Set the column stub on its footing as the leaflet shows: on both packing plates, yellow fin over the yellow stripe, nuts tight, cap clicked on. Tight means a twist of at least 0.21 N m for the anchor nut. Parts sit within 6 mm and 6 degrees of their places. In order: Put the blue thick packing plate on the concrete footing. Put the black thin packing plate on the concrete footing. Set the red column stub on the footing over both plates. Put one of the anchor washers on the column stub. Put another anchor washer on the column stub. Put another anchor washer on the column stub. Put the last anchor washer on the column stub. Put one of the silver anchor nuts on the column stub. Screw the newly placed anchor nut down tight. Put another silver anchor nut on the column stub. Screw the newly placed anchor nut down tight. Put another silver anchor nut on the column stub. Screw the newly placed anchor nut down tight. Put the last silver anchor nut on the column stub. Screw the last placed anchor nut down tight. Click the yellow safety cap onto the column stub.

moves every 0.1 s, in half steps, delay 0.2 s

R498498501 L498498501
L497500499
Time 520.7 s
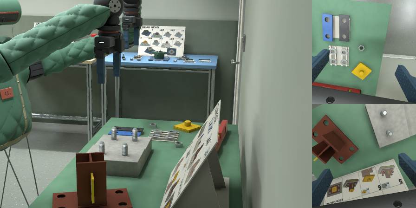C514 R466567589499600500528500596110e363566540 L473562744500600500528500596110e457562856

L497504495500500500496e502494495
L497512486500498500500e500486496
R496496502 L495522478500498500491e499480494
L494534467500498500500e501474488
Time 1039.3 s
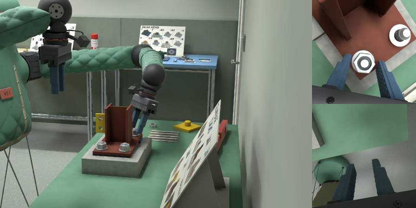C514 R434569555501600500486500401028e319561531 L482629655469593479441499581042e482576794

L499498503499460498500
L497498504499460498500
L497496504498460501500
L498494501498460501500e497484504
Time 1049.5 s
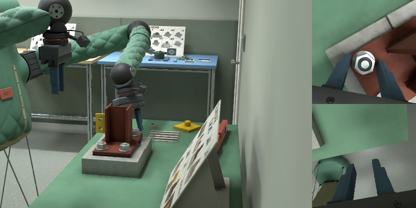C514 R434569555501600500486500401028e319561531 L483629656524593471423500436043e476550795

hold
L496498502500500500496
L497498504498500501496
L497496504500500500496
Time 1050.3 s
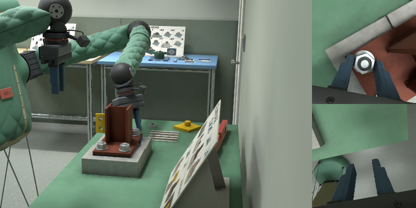C514 R434569555501600500486500401028e319561531 L483629656524593472423500436034e476550795

L499498503497500499496
hold
L499498503500500500496
hold
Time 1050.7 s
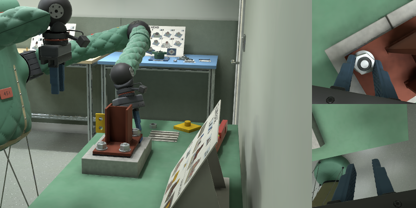C514 R434569555501600500486500401028e319561531 L483630656524593471423500436030e476550795

hold
L499498503500518500500e503508496
L499496503500534500500
L499496503500540500500
L499496503500540500500
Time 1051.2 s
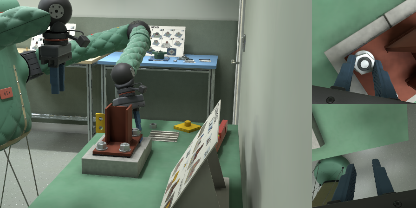C514 R434569555501600500486500401028e319561531 L483630656521593469418500443029e476550796

L497496504500540500500
L496496502500540500500
L496496502500540500500
L496496502500540500500
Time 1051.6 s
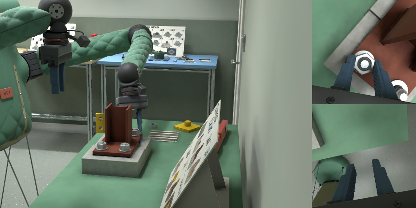C514 R434570555501600500486500401028e319561531 L482630656511593464405500469029e477555800

L499496503500540500500
L499496503500540500500e507530492
L499496503500540500500
L499496503500540500500
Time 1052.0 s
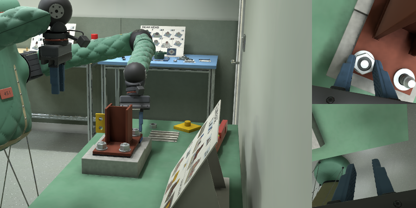C514 R434569555501600500486500401028e319561531 L482630656500593463400500499029e478561802

L497496504500540500500
L497496504500540500500
L497496504500540500500
L496498502500540500500e508526476
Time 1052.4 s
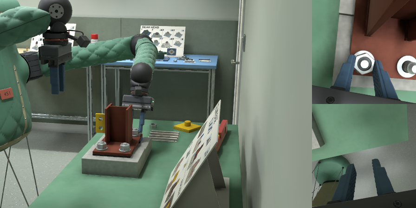C514 R434569555501600500486500401028e319561531 L482630655489593465404500528029e479566802

L497498504500540500500
L497498504500540500500
L497498504500540500500
L497498504500540500500
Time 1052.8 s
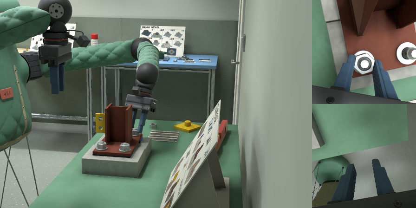C514 R434569555501600500486500401028e319561531 L482630655479593470417500556029e480570799

L497498504500538500500
L497498504500540500500
L497498504500540500500e505516466
L496498505500540500500
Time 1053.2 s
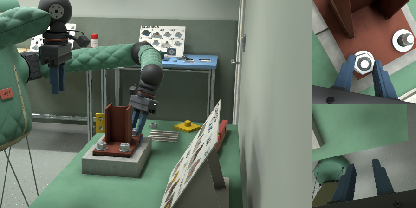C514 R434570555501600500486500401028e319561531 L482630655471593477437500577029e482574795

L497498504501538502500
L497498504501540502500
L497498504500540500500
L497498504500536500500
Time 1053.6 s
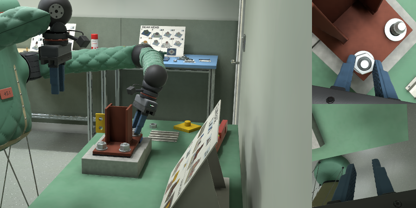C514 R434570555501600500486500401028e319561531 L482630655465593488466499594029e482577789

L497498504500522500500
L497498504500508500500
hold
hold
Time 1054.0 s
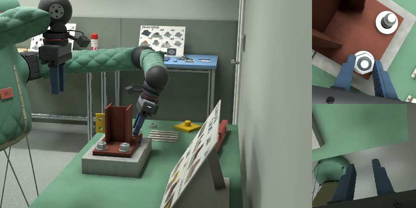C514 R434569555501600500486500401028e319561531 L482630655463593494483499599029e483578785

L499498503
hold
hold
hold
L499498503500500500514
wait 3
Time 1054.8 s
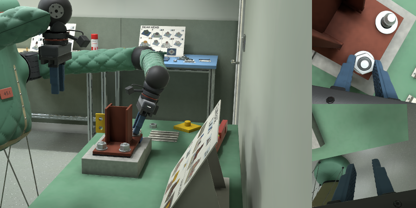C514 R434569555501600500486500401028e319561531 L482630655463593495484499599033e483578785

L496496502
L496496502500486500500
L497496504500470500500
L500496504500462500500
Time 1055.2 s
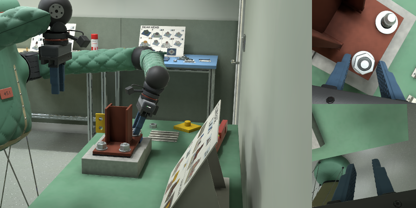C514 R434569555501600500486500401028e319561531 L481630655463593494482499598043e483578785

L499496503500460500500
L498498501498460501500
L500498500497460499500e498494514
L498498501499462498500
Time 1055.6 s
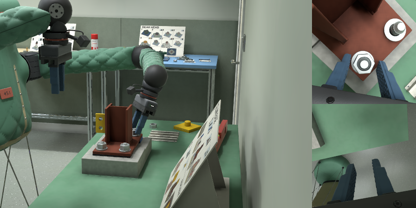C514 R434569555501600500486500401028e319561531 L482630655467593483452499588043e482577791

L498496501500460500500
L499496503500460500500
L500496504500460500500
L497496504500462500500
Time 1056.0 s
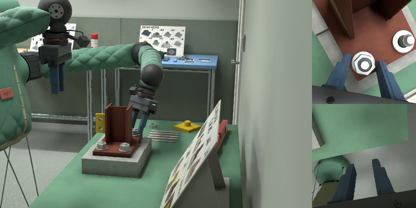C514 R434569555501600500486500401028e319561531 L482630655473593475431499572043e482575795

L499496503500460500500
L499496503499460498500
L499496503499460498500e497482504
L496496502498462501500
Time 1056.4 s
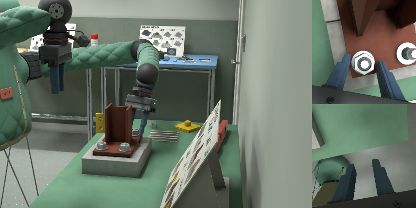C514 R434569555501600500486500401028e319561531 L482630655481593468413499549043e481572799

L499496503498460501500
L499498503500460500500
L499496503499460498500
L497496504499462498500e496476488
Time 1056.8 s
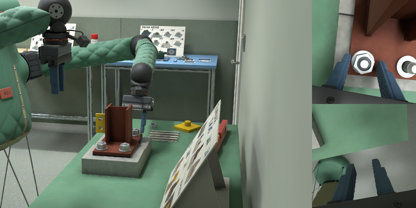C514 R434569555501600500486500401028e319561531 L482630655493593463402499517043e479566802

L499496503500462500500
L499496503500460500500
L499498503500460500500
L499496503500460500500
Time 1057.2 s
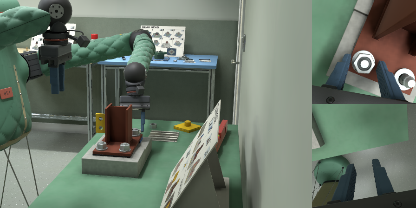C514 R434569555501600500486500401028e319561531 L482629656503593463400500492043e478561802

L499496503500460500500
L499498503500460500500
L498498501499460498500e498478470
L499496503501460497500
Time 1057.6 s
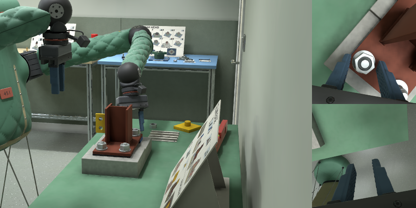C514 R434569555501600500486500401028e319561531 L483630656513593465407499463043e477556800

L499496503500462500500
L499498503500474500500
L499496503
hold
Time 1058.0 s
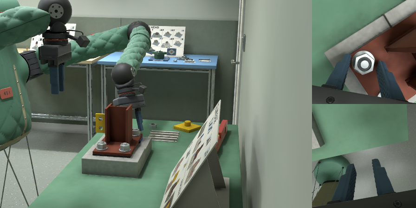C514 R434569555501600500486500401028e319561531 L483630656523593470421500438043e477551796

L497498504500500500500
hold
L499498503500500500496
L499496503
L496496502
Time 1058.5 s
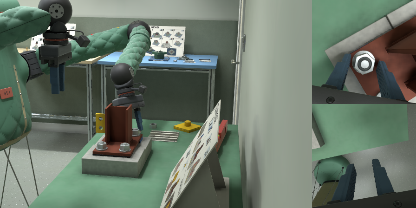C514 R434569555501600500486500401028e319561531 L483630656524593471423500436043e477550795

L496496502500500500496
hold
hold
L499498503500500500496
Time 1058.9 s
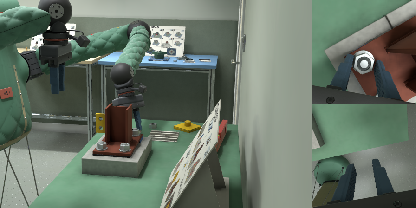C514 R434569555501600500486500401028e319561531 L482629656524593471423500436035e477550795

hold
L497498504500500500496
hold
L497496504500500500496
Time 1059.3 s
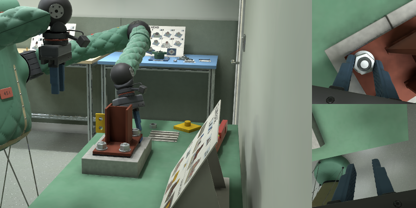C514 R434569555501600500486500401028e319561531 L483630656524593471423500436030e477550795

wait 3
L497496504500516500500
L497496504500534500500
L497496504500540500500
L497496504500540500500e506526508
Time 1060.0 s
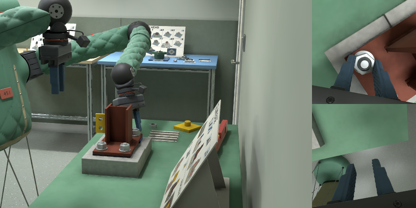C514 R434569555501600500486500401028e319561531 L483630656522593470418500443029e477551796

L497496504500540500500
L497498504500542500500
L497498504500542500500
L497498504500540500500
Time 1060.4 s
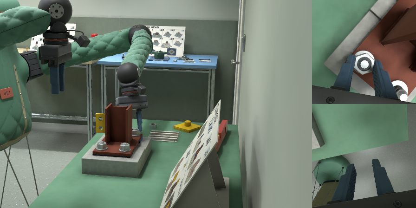C514 R434569555501600500486500401028e319561531 L483630656512593465405500469029e477555800

L499498503500540500500e507528496
L499498503500540500500
L499498503500540500500
L499498503500540500500
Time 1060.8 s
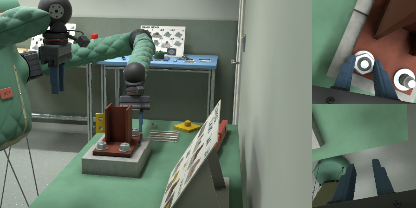C514 R434569555501600500486500401028e319561531 L482630655500593463400500499029e478560802

L499498503500540500500
L498498501500540500500
L496498502500540500500
L496498502500540500500
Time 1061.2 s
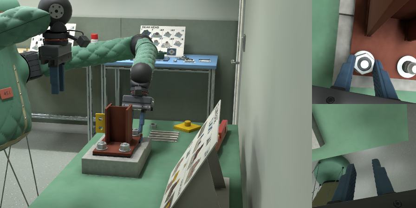C514 R434569555501600500486500401028e319561531 L482630655489593465404500529029e479566802

L496498502500540500500
L498500501500540500500e507524474
L496498502500540500500
L497498504500540500500
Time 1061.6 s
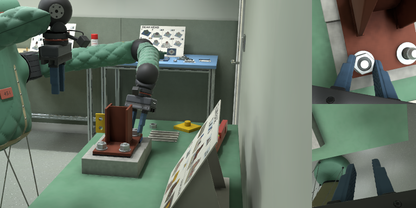C514 R434570555501600500486500401028e319561531 L482630655479593469417500556029e481571799

L497498504500540500500
L499500503500540500500
L499500503500540500500
L497500504500540500500
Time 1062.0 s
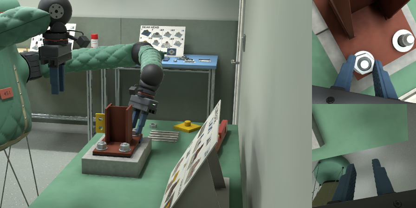C514 R434570555501600500486500401028e319561531 L482630655471593477437500578029e482574795

L499500503500540500500e504514460
L499500503501540502500
L499500503500540500500
L499500503500536500500
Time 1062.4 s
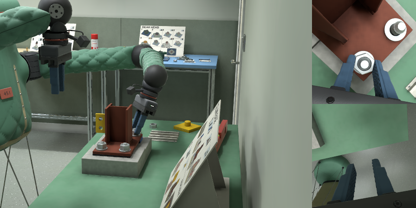C514 R434569555501600500486500401028e319561531 L482630655465593487463499593029e482577790

L499500503500522500500
hold
hold
hold
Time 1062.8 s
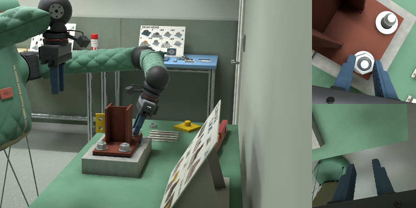C514 R434569555501600500486500401028e319561531 L481630655463593494483499599029e483578785

L499500503500500500514
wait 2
L499498503
L499496503500498500500
L499496503499484498500
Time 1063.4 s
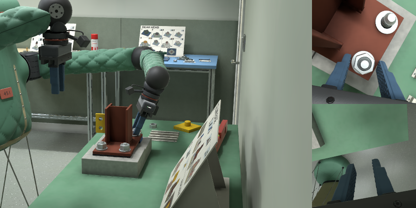C514 R434569555501600500486500401028e319561531 L482630655463593495483499599043e483578785

L499496503499468498500e499496512
L499496503500460500500
L496496502500460500500
L498498501500460500500
